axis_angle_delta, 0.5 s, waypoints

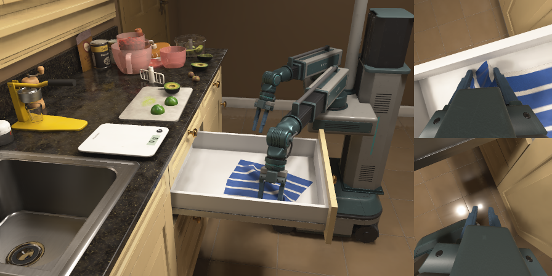R 369 262 648, 20 38 -90, 88 -47 0, 25. L 293 825 644, 8 39 -92, 98 -20 0, 50. Camera 289 1776 1420, 18 -86 -48, -98 -19 -3

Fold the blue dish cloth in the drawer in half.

right position: 0.0 0.0 0.0; rotation: -0.91 0.35 0.20 0.1
left position: 0.0 -0.1 -0.1; rotation: 0.62 -0.73 -0.29 0.3; gripper: 3.2
